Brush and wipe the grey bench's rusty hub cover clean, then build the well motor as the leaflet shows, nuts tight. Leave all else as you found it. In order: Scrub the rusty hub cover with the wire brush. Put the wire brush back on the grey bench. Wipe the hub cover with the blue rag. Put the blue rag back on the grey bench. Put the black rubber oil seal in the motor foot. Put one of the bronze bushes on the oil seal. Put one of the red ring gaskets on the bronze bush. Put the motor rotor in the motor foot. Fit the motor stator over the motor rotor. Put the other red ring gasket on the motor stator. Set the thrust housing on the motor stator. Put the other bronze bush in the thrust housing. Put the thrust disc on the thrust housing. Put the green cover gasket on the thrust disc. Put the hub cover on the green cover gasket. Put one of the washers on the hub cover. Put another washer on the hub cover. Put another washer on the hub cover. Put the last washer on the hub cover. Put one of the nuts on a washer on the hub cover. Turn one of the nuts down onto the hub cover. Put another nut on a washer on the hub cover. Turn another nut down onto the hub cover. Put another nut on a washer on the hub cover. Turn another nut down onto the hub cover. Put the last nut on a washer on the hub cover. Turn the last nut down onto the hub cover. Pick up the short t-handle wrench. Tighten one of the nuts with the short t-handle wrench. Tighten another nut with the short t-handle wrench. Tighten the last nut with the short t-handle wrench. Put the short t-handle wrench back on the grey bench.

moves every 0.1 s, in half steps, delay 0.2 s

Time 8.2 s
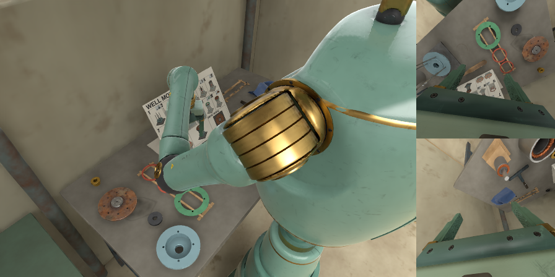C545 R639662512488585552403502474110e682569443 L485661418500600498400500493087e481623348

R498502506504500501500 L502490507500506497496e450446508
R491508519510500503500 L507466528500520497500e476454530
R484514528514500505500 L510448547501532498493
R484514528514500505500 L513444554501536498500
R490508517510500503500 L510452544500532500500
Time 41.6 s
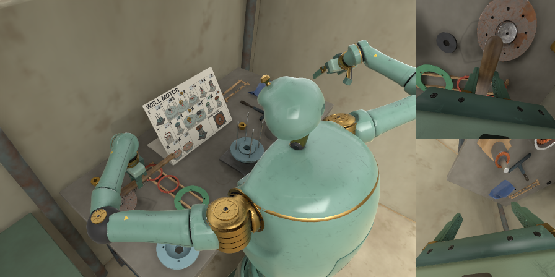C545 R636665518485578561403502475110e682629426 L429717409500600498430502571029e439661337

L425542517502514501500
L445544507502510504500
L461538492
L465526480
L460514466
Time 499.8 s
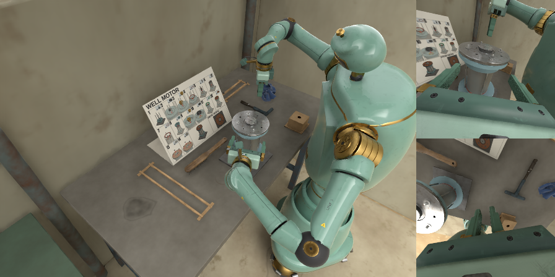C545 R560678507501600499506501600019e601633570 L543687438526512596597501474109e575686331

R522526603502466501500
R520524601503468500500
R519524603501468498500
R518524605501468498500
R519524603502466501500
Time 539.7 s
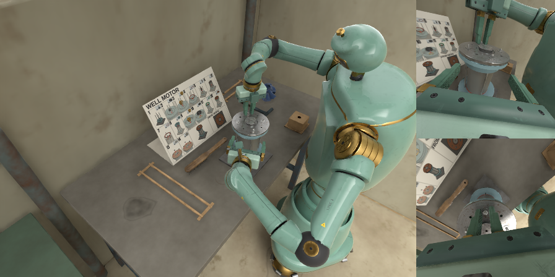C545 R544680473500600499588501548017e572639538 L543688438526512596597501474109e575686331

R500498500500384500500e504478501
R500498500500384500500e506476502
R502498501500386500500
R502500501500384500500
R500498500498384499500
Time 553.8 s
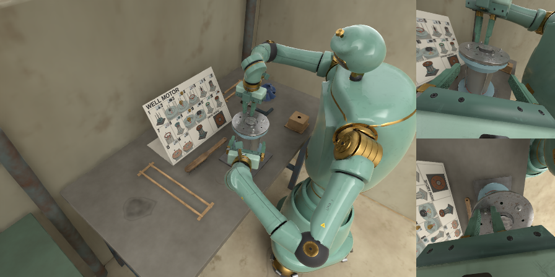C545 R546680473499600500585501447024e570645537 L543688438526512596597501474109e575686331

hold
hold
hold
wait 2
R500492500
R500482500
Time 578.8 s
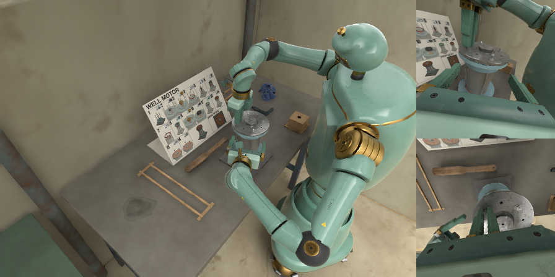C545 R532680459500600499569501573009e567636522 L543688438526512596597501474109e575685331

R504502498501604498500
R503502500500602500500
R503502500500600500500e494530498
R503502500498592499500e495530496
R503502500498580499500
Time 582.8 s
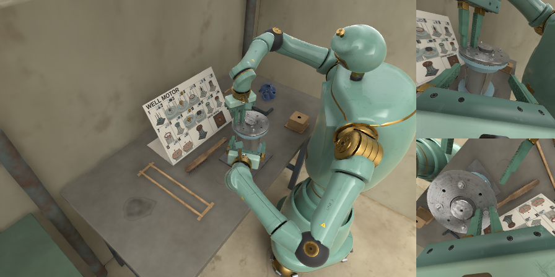C545 R535680457500600501421501439017e569624521 L543688438526512596597501474109e575686331

R501500498500402500500
R500498500500422500500
R502498501500444500496
R502500501500470500500
R500500500500488500496
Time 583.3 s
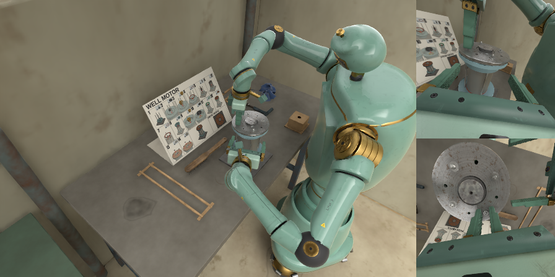C545 R535680458499600501487501401014e570621521 L543688438526512596597501474109e575686331

hold
R500500500500502500497
R500500500500502500500
R502500501500502500500
R502500501500514500500
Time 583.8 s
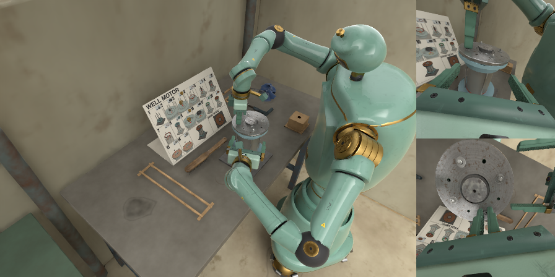C545 R535680458499600501492501400009e570621520 L543687438526512596597501474109e575686331

R502500501500532500500
R502500501500552500500
R502500501500568500500
R502498501500584500500e495512504
R502498501500596500500
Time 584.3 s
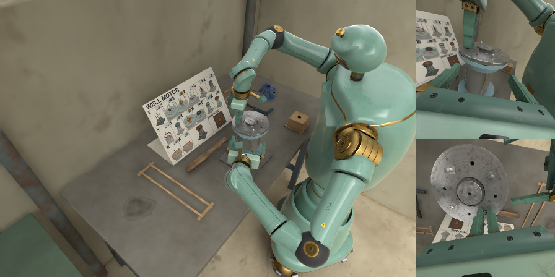C545 R535680457500600501459501409009e570622521 L543688438526512596597501474109e575686331

R502498501500600500500
R502500501500602500500
R502500501500602500500
R502500501500602500500
R502500501500602500500
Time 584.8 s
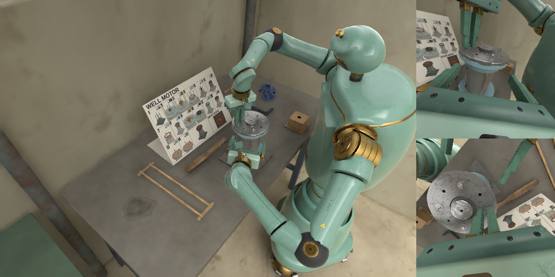C545 R534680456501600501403501475009e569625521 L543687438526512596597501474109e574686331

R503500502500602500500e496514502
R503500502500602500500e494518501
R503500502500604500500e494518501
R503500502501602498500
R504500501501602498500
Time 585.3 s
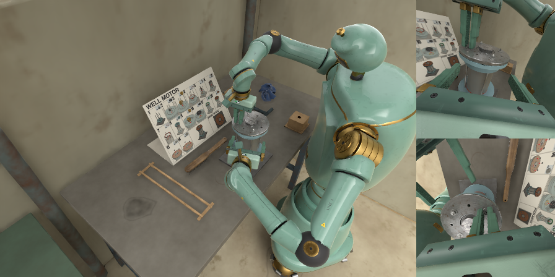C545 R533680457501600500422501563009e568628522 L543688438526512596597501474109e575686331

R504500501500602500500
R504500501500602500500
R504500501501600498500
R504500501501602498500
R504500501500602500500e496522499
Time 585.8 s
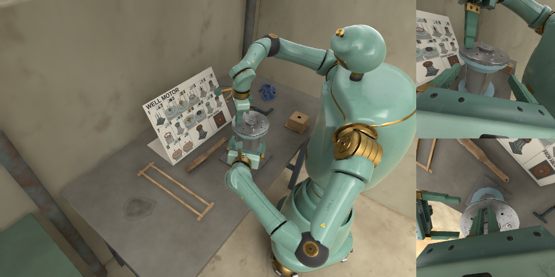C545 R532680458501600499502501600009e567631522 L543688438526512596597501474109e575686331

R504500501500602500500e496524499
R503500500500602500500e497522498
R503500500501602498500e495520496
R503500500501602498500e495520496
R503500500498602499500e497522498
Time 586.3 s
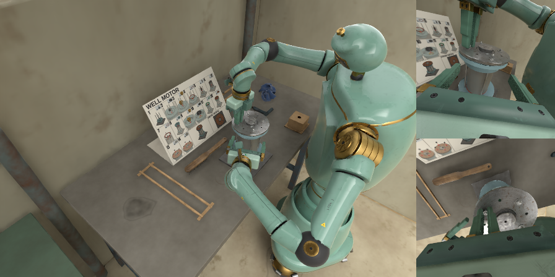C545 R533680459499600499581501558009e566637522 L543688438526512596597501474109e575686331

R503500500500602500500e498522499
R503500500500600500500
R503498500500590500500
R503498500500578500500
R503498500500560500500
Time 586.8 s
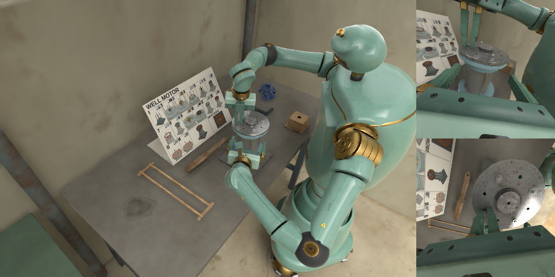C545 R534680460499600500596501473009e566642521 L543688438526512596597501474109e575686331

R503498500500544500500
R503498500498522499500
hold
R502498501500500500500
hold
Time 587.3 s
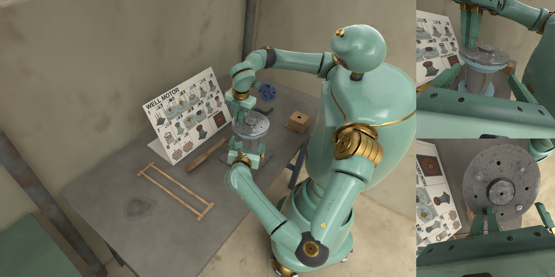C545 R534680459499600500582501443009e565644521 L543688438526512596597501474109e575686331

R502498501500500500508
hold
hold
R501500498
R501500498500496500500
R501500498500480500500
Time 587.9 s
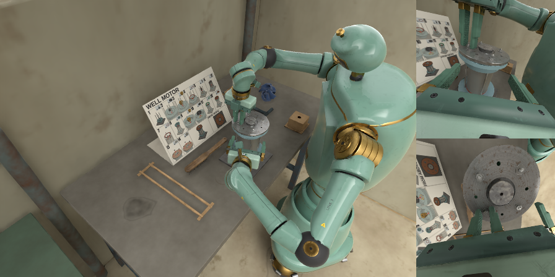C545 R535680460499600500582501443017e565644521 L543688438526512596597501474109e575686331

R502498501500460500500
R502498501500436500500
R500498500500414500500
R500500500500398500500
R502498501500388500500
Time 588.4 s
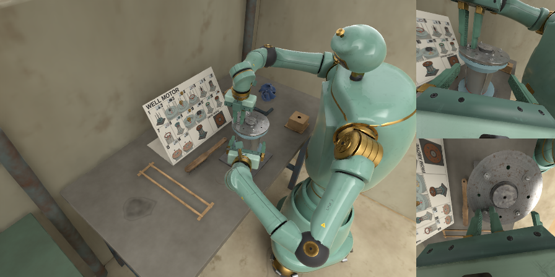C545 R534680460500600500597500475017e566641521 L543688438526512596597501474109e575686331

R503498500499384502500e504484505
R503498500497384500500
R500500500500386500500
R500498500500386500500
R500498500500384500500
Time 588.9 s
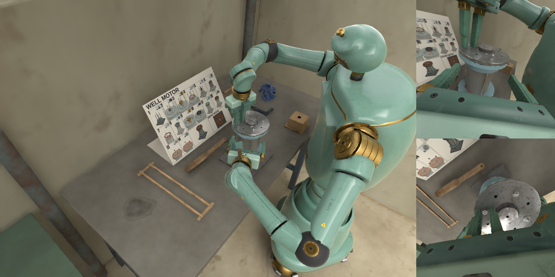C545 R533680459500600499572501569017e567635522 L543687438526512596597501474109e575686331

R500498500500384500500
R500498500500384500500
R502500501500384500500
R502498501500384500500e503490502
R502498501498384499500
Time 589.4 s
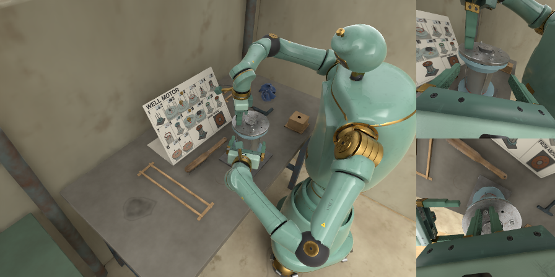C545 R532680458501600500476500597017e568629522 L543688438526512596597501474109e575686331

R500498500498384499500
R500498500500386500500
R501498498500384500500
R501500498500384500500
R500500500498384499500
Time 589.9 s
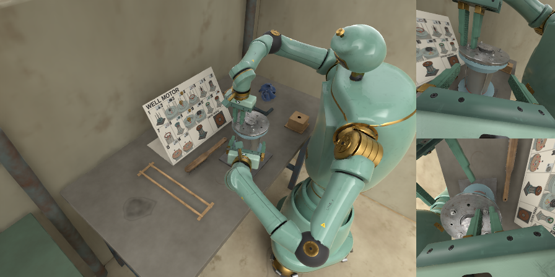C545 R533680457501600501404501528017e569626521 L543687438526512596597501474109e575686331

R502498501498384499500
R502498501500386500500
R502498501500386500500
R501500498500392500500
R501498498500402500500
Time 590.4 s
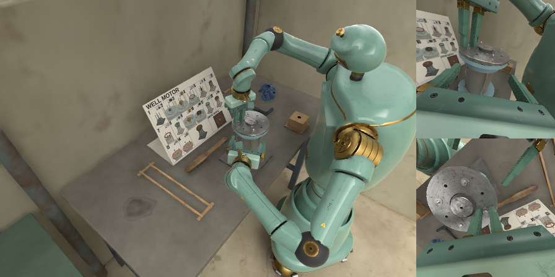C545 R535680457500600502427501431017e570622521 L543687438526512596597501474109e575686331

R503500500500422500500
R502500501500444500496
R500500500500470500500
R500498500500490500500
R502498501500498500496
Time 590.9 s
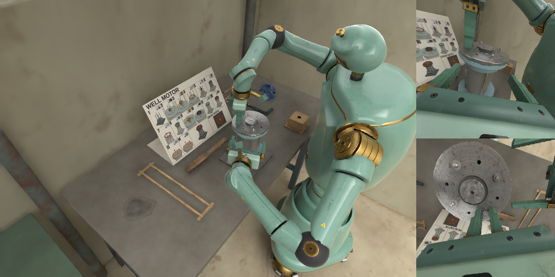C545 R535680458499600501490501400013e570621520 L543688438526512596597501474109e575686331

R502498501
R502498501500500500497
hold
hold
R502498501500504500500
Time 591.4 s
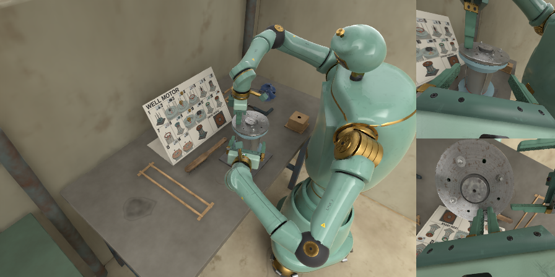C545 R535680458499600501492501400009e570621520 L543688438526512596597501474109e575686331

R502498501500516500500
R502498501500532500500e496510502
R502498501500550500500
R502498501500568500500
R502498501500584500500
R502498501500596500500
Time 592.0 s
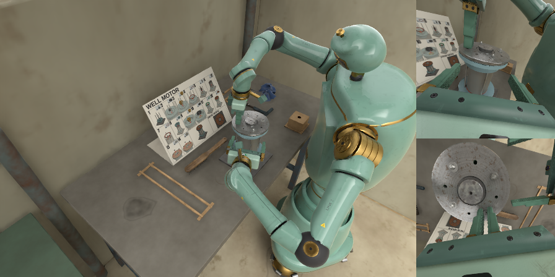C545 R535680458500600501465501406009e570623521 L543688438526512596597501474109e575686331

R502498501500600500500
R502498501500602500500
R502498501500602500500
R502498501500602500500
R502498501500602500500
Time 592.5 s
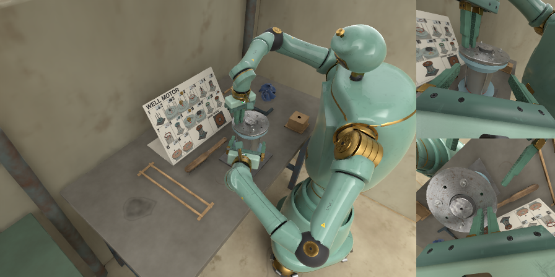C545 R534680457501600501406501466009e569624521 L543688438526512596597501474109e575686331

R502498501502604501500e496516502
R502498501502602501500
R502498501500602500500
R502498501500602500500
R503498500500602500500
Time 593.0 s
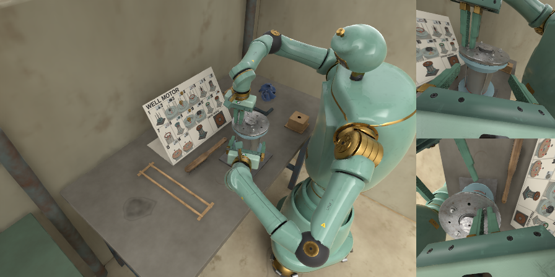C545 R533680457501600501416501555009e568628522 L543688438526512596597501474109e575686331

R503498500500602500500
R503498500500602500500
R503498500500602500500
R503498500500600500500
R503498500500602500500
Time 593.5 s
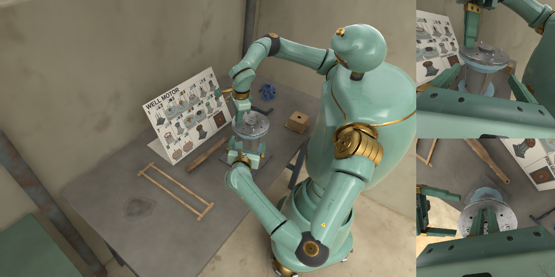C545 R532680458501600499493501600009e568631522 L543688438526512596597501474109e575686331

R503498500500602500500e496522499
R503498500501602498500e496524499
R503498500500602500500
R503498500500602500500
R503498500500602500500
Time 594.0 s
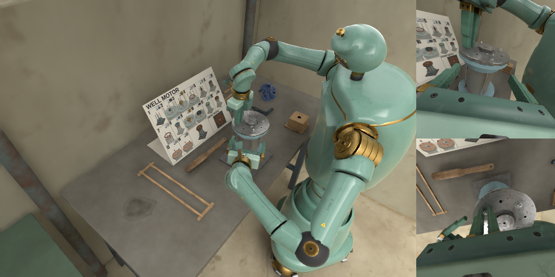C545 R532680459500600499575501566009e566636522 L543688438526512596597501474109e575686331

R503498500500602500500
R503498500500600500500
R503498500500590500500
R503498500498578499500
R503498500498560499500
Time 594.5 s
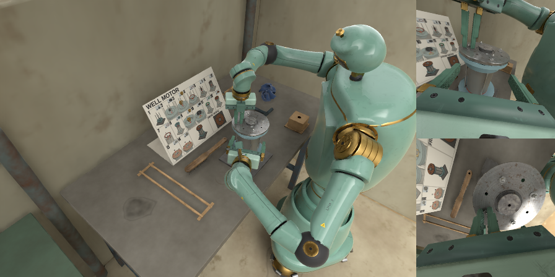C545 R534680460499600500598501481009e566641521 L543688438526512596597501474109e575686331

R503498500500544500500
R503498500500524500500
hold
hold
R502498501500498500508
